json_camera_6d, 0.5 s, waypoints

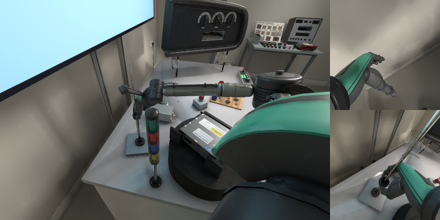R -126 24 660, -32 78 54, -20 -61 76, 29, tips 13 29 123, 24 73 125, 6 73 125, -10 41 57, -22 41 51. L -509 318 325, -2 78 63, 97 16 -17, 96, tips 15 12 123, 21 -106 124, 4 -106 125, -13 -107 122, -28 -104 102. Base. Head -42 38. Camera 1412, 3 -77 -64
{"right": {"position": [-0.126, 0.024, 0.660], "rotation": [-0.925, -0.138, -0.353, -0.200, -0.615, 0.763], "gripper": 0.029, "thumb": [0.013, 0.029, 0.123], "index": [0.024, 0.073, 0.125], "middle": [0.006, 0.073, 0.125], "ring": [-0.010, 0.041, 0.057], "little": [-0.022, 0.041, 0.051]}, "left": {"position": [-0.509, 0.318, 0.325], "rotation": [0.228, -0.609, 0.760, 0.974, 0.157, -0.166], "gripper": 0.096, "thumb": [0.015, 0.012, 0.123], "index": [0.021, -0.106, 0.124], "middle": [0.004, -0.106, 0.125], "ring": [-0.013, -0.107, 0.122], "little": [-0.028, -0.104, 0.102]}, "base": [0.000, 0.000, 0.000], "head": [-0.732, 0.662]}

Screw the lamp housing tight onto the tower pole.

{"right": {"position": [-0.129, 0.023, 0.658], "rotation": [-0.788, -0.583, 0.198, 0.550, -0.521, 0.652], "gripper": 0.014, "thumb": [0.018, 0.041, 0.120], "index": [0.023, 0.066, 0.123], "middle": [0.006, 0.062, 0.122], "ring": [-0.010, 0.042, 0.056], "little": [-0.021, 0.041, 0.051]}, "left": {"position": [-0.509, 0.319, 0.325], "rotation": [0.228, -0.609, 0.759, 0.973, 0.157, -0.166], "gripper": 0.096, "thumb": [0.015, 0.012, 0.123], "index": [0.021, -0.106, 0.124], "middle": [0.004, -0.106, 0.125], "ring": [-0.013, -0.107, 0.122], "little": [-0.028, -0.104, 0.102]}, "base": [0.000, 0.000, 0.000], "head": [-0.732, 0.661]}
